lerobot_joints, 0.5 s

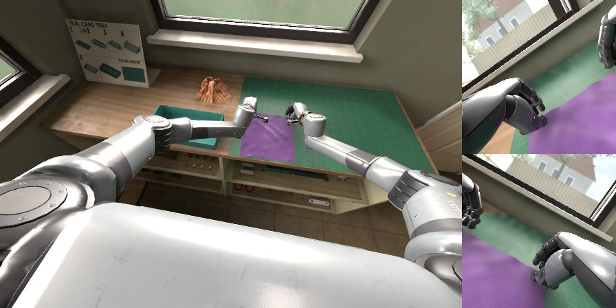R joints 44 46 -72 68 -15 -18 109, 729 -184 824, 37 21 -91, 93 0 37, 9, tips 17 34 124, 25 60 125, 6 59 125, -14 61 121. L joints 57 23 -85 60 -5 -41 106, 730 2 824, 37 -10 -92, -93 -1 -38, 8, tips 17 -35 123, 25 -59 124, 6 -60 124, -14 -60 121. Torso joints 681. Base. Head 10 60. Camera 115 12 1419, 49 9 -87, 17 -98 0
{"right_j1.pos": 43.8, "right_j2.pos": 46.0, "right_j3.pos": -72.0, "right_j4.pos": 68.0, "right_j5.pos": -15.4, "right_j6.pos": -18.4, "right_j7.pos": 109.0, "right_grip.pos": 10, "right_thumb_x.pos": 17.3, "right_thumb_y.pos": 33.9, "right_thumb_z.pos": 123.5, "right_index_x.pos": 24.7, "right_index_y.pos": 59.9, "right_index_z.pos": 124.8, "right_middle_x.pos": 5.6, "right_middle_y.pos": 59.4, "right_middle_z.pos": 124.6, "right_ring_x.pos": -13.8, "right_ring_y.pos": 60.5, "right_ring_z.pos": 121.4, "left_j1.pos": 56.6, "left_j2.pos": 22.9, "left_j3.pos": -84.6, "left_j4.pos": 60.0, "left_j5.pos": -4.5, "left_j6.pos": -41.2, "left_j7.pos": 106.0, "left_grip.pos": 8, "left_thumb_x.pos": 17.0, "left_thumb_y.pos": -35.2, "left_thumb_z.pos": 123.4, "left_index_x.pos": 24.6, "left_index_y.pos": -59.4, "left_index_z.pos": 124.4, "left_middle_x.pos": 5.6, "left_middle_y.pos": -60.1, "left_middle_z.pos": 124.1, "left_ring_x.pos": -13.8, "left_ring_y.pos": -60.4, "left_ring_z.pos": 120.9, "t1.pos": 681.2, "forward.pos": 0.0, "left.pos": 0.0, "turn_left.pos": 0.0, "pan.pos": 10.0, "tilt.pos": 60.1}

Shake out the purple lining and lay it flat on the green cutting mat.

{"right_j1.pos": 44.2, "right_j2.pos": 47.7, "right_j3.pos": -72.7, "right_j4.pos": 71.0, "right_j5.pos": -14.1, "right_j6.pos": -19.9, "right_j7.pos": 108.6, "right_grip.pos": 10, "right_thumb_x.pos": 16.4, "right_thumb_y.pos": 34.0, "right_thumb_z.pos": 123.5, "right_index_x.pos": 24.5, "right_index_y.pos": 59.6, "right_index_z.pos": 125.0, "right_middle_x.pos": 5.6, "right_middle_y.pos": 59.9, "right_middle_z.pos": 124.3, "right_ring_x.pos": -13.3, "right_ring_y.pos": 60.5, "right_ring_z.pos": 121.4, "left_j1.pos": 56.5, "left_j2.pos": 24.6, "left_j3.pos": -84.2, "left_j4.pos": 63.6, "left_j5.pos": -4.2, "left_j6.pos": -43.1, "left_j7.pos": 105.3, "left_grip.pos": 11, "left_thumb_x.pos": 17.1, "left_thumb_y.pos": -32.4, "left_thumb_z.pos": 123.9, "left_index_x.pos": 24.6, "left_index_y.pos": -59.1, "left_index_z.pos": 124.6, "left_middle_x.pos": 5.6, "left_middle_y.pos": -59.6, "left_middle_z.pos": 124.6, "left_ring_x.pos": -14.1, "left_ring_y.pos": -60.3, "left_ring_z.pos": 121.0, "t1.pos": 681.0, "forward.pos": 0.1, "left.pos": 0.0, "turn_left.pos": 0.0, "pan.pos": 9.9, "tilt.pos": 60.0}
